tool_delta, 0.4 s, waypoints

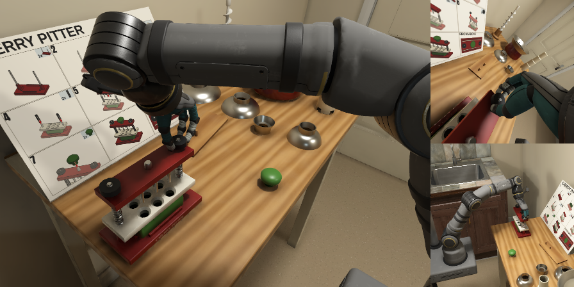R -49 308 396, 0 100 -1, 54 1 84, 22, tips 12 22 105, 20 55 105, 5 57 106. Base. Camera 456, 3 62 78, 100 -5 0

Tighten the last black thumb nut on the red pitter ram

R499500500499500506503t500499500i500503501m500502500 B500500500
